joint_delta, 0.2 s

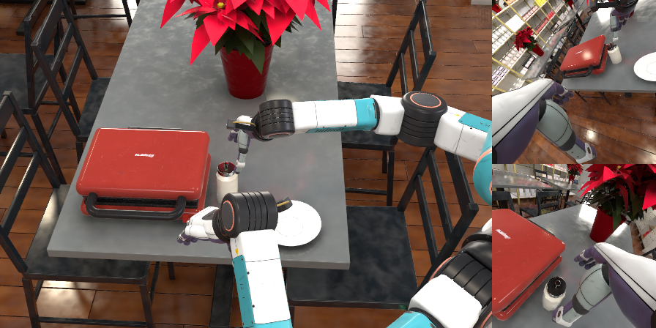R joints 97 -7 -81 55 44 -83 103, 717 140 150, 20 28 -94, 82 -57 0, 93, tips 15 -8 122, 21 102 120, 4 104 123, -12 103 120, -28 100 99. L joints 14 80 28 120 81 -90 25, 446 414 243, 0 0 -100, -100 0 0, 93, tips 15 10 122, 21 -103 119, 4 -105 123, -13 -106 119, -28 -102 98. Torso joints 255. Camera -184 890 1173, 56 -49 -67, -66 -75 -1

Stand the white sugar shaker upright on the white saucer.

R491481465462509538511495t500502500i500498501m500497500r500498500l500499501 L500500498500500502500500
